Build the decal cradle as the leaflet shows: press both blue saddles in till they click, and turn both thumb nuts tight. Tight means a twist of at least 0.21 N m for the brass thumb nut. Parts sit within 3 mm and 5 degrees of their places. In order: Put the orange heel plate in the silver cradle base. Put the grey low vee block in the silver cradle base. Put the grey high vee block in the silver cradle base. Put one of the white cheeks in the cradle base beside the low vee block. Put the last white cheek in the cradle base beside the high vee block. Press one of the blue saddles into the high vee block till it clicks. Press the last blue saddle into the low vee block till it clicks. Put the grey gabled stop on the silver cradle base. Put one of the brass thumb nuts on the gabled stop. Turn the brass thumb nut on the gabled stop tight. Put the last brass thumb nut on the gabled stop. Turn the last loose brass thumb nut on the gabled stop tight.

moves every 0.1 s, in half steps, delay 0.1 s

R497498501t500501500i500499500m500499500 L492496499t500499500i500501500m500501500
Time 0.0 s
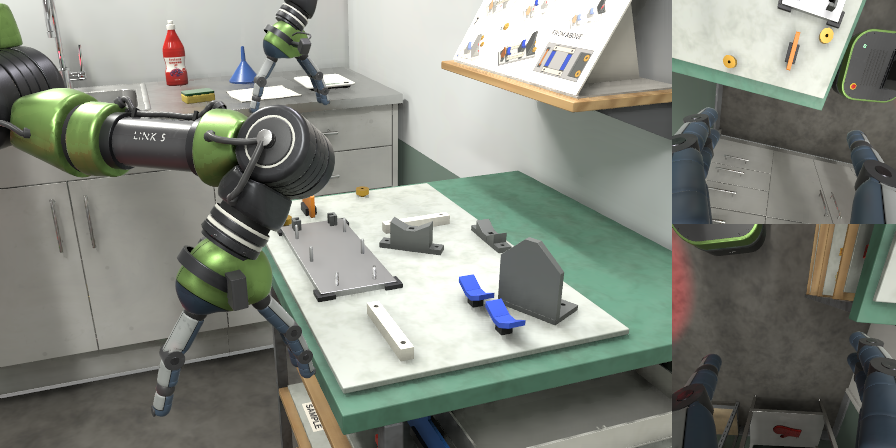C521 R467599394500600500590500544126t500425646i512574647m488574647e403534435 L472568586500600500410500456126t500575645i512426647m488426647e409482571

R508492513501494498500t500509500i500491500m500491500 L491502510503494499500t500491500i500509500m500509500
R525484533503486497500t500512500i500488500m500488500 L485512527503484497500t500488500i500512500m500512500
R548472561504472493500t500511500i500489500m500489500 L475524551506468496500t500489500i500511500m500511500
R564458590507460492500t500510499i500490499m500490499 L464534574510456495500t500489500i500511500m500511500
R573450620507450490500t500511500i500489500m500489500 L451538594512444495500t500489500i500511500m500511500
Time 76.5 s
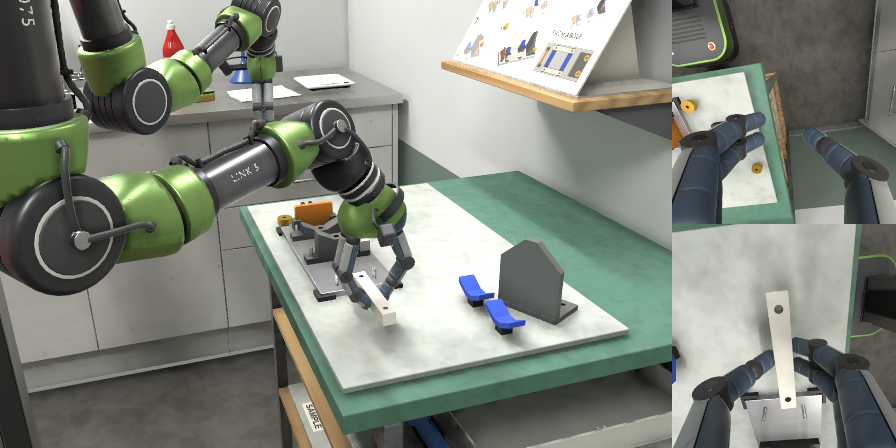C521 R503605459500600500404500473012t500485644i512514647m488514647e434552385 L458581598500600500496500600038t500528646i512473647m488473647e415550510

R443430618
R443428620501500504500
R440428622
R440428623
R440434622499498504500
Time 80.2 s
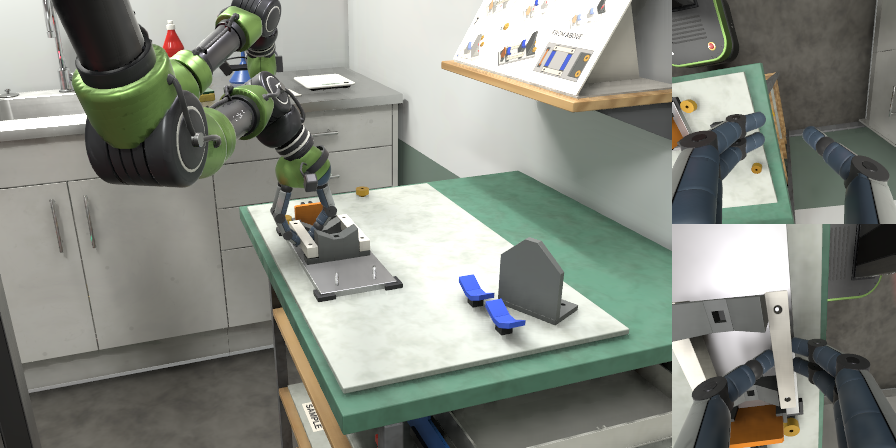C521 R479610513494600499404494472012t500484645i512513646m488513647e445544425 L458581598500600500496500600038t500528646i512473647m488473647e415550510

Rt500517493i500486494m500485494
Rt500507498i500494498m500493498 L499494496
R497498497t500499500i500501500m500501500 L504480487500502500500
R497494497t500498500i500502500m500502500 L514466471500506500500
R497474495t500497500i500503500m500503500 L535472436502516501500
R501452492t500497500i500504500m500504500 L556486403502524501500
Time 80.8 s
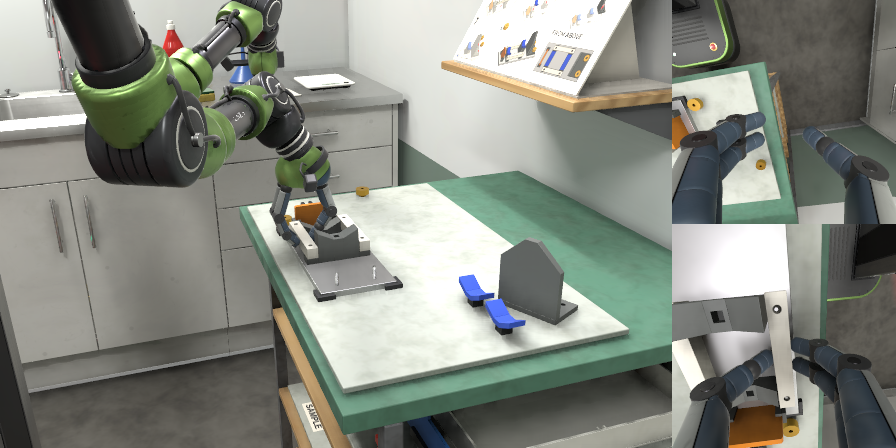C521 R479610513494600499404494472016t500481645i512515647m488515647e445544425 L460578595500600500498500600038t500528646i512473647m488473647e415550509

R507426473501504498500t500490500i500511500m500512500 L571502378502530501500
R515414448501508498500 L576510367503534499500
R525424414501516498500t500494500i500508500 L577514363501534498500
R535444385500520500500 L578516361501534498500
R540464368498524499500 L578516361501534498500
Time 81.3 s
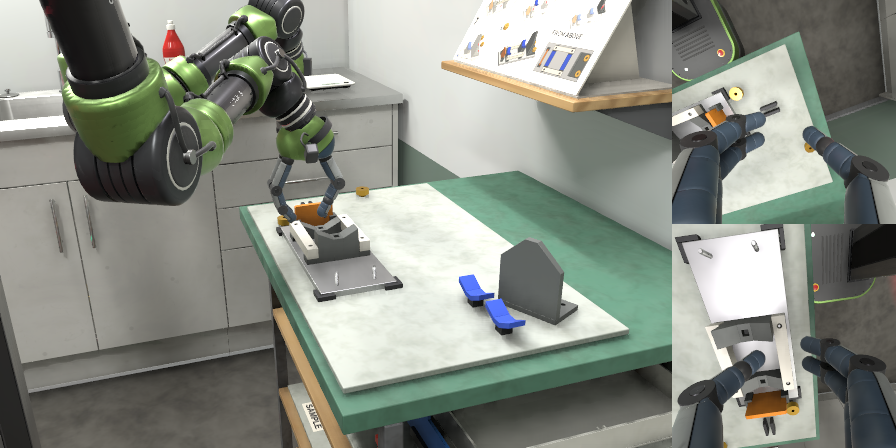C521 R482595503495600500403495477037t500472645i512526647m488526647e444547418 L475579569500600502521498598038t500528646i512473647m488473647e410552499

R542474362498524499500i500501500 L580516362501534498500
R541478358499524497500 L578514361501534498500
R544476355499524497500 L578514361501534498500
R544474355499524497500 L578512361501534498500
R546474357499526497500 L577510363501534498500
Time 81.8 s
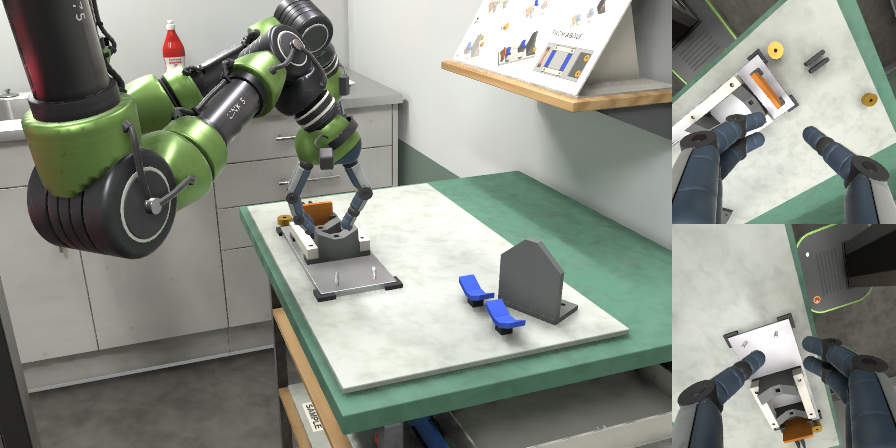C521 R492588470496600501400496497038t500472645i512527647m488527647e439552394 L494583537501600504547496588038t500528646i512473647m488473647e406552494

R546474355499526497500 L579510364501534498500
R549474354499526497500 L580512362499534497500
R549474354497524497500 L580516362499536497500
R548478358497524497500 L581516364499536497500
R545480359497524497500 L579514364501534498500
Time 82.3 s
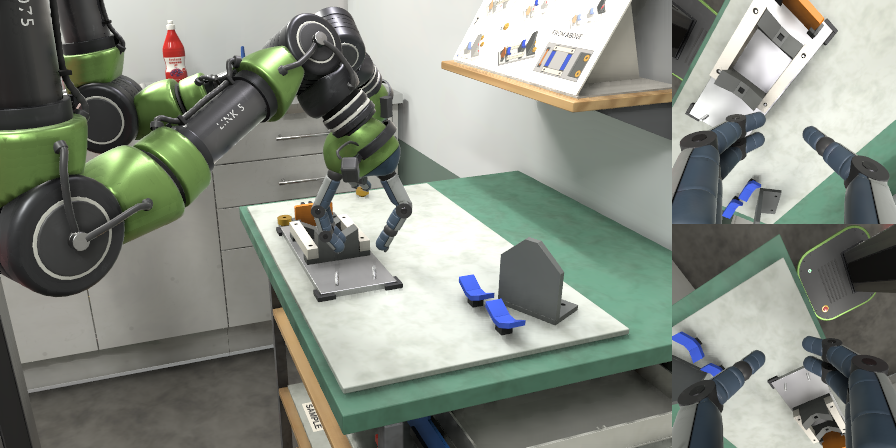C521 R502583443497600502401497513038t500472645i512527647m488527647e432552383 L510585510503600505566495575038t500528646i512473647m488473647e412552494

R544482361497526497500 L577512363499534497500
R547480360497526497500 L577512363499534497500
R546478362497526497500 L581512364499534496500
R543478365497524497500 L581512366499534496500
R539486378497522497500 L578512367499534496500
